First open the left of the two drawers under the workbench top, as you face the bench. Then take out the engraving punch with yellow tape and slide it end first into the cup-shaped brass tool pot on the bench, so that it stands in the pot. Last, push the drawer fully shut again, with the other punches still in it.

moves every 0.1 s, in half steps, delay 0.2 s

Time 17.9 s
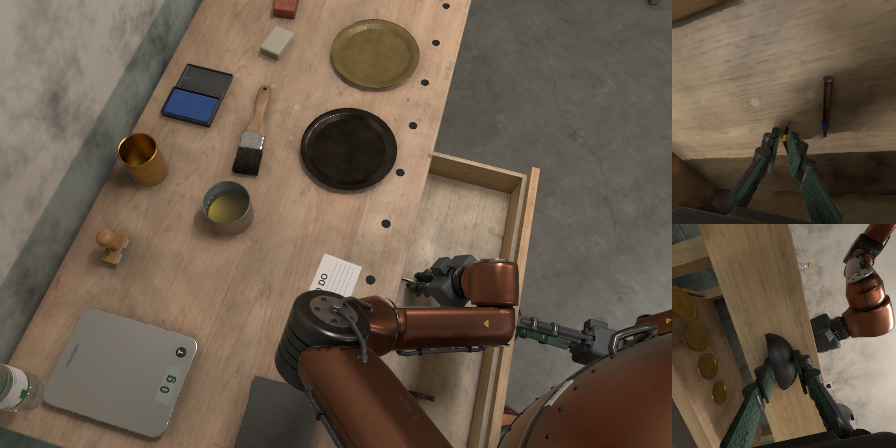C566 R596765317404500528500400500032e708696318 L547772342469590529432500427015e497670288

hold
hold
L503496499
L504486498
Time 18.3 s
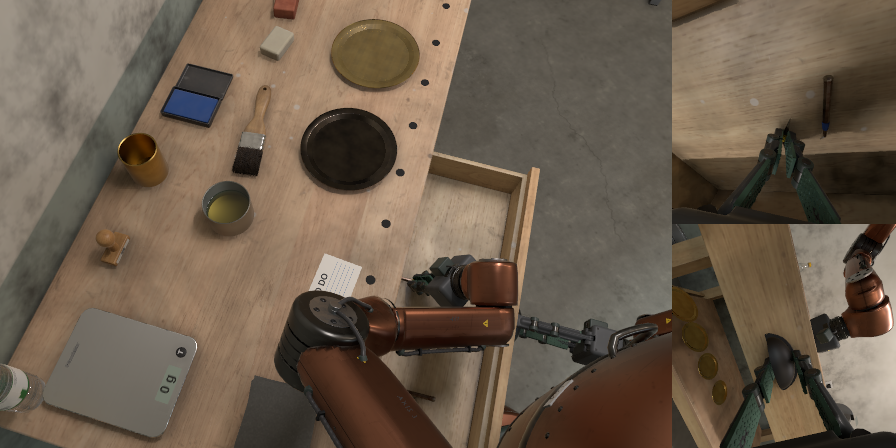C566 R596765317404500528500400500032e708696318 L547772342469591529432500427007e497670288

L509472496
L518456492
L531448486e504476516
L546444476
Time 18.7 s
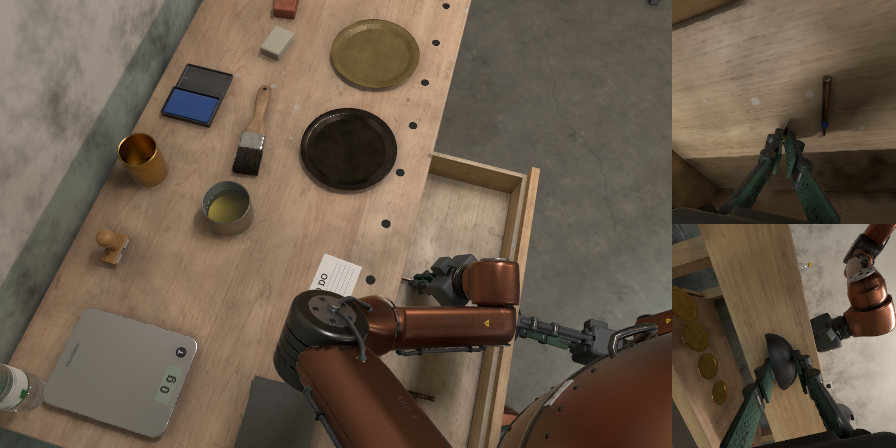C566 R596765317404500528500400500032e708696318 L548770342469591529432500427006e496669288

L555448470
L559452467
L553458469
L543466474
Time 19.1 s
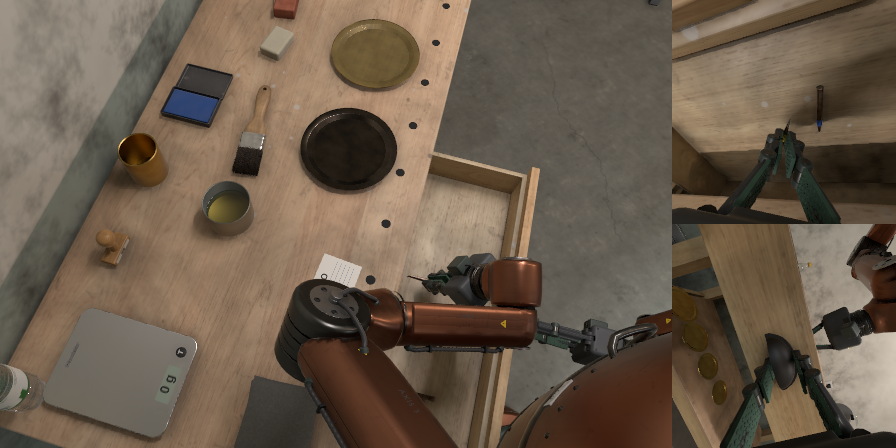C566 R596765317404500528500400500032e708696318 L555761338469591529432500427006e498666291

L532474482e520494514
L519484491
hold
hold
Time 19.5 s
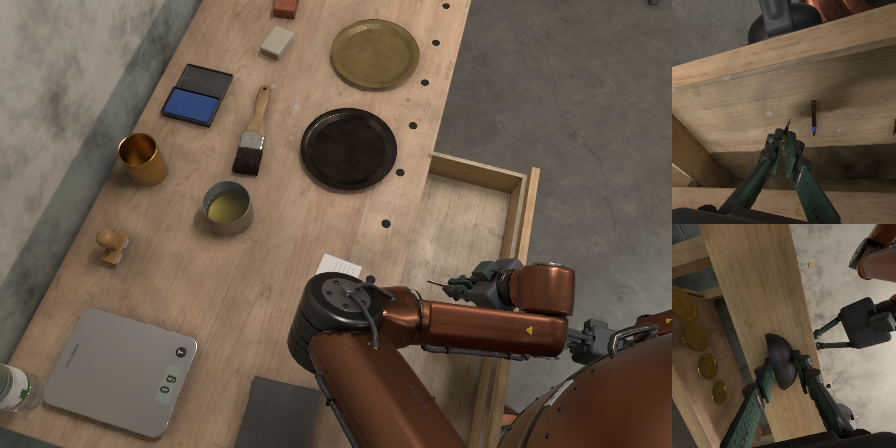C566 R596765317404500528500400500032e708696318 L563754334469590529432500427006e501666293

hold
L501480498496504502500
L501456498493508505500
L504424498489516507500
